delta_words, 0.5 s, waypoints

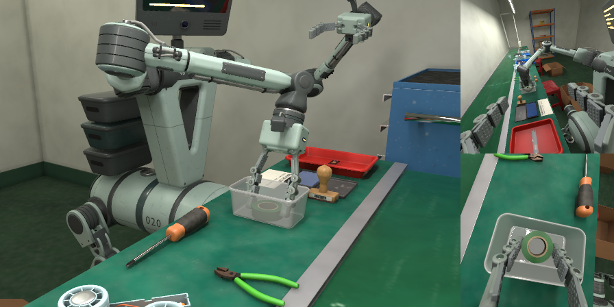R 77 312 756, -23 91 -36, -85 0 53, 61. L 270 -4 1147, -61 28 -74, -78 -9 62, 116. Camera 335, 0 27 96, 100 -1 0

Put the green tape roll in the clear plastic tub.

R open 14
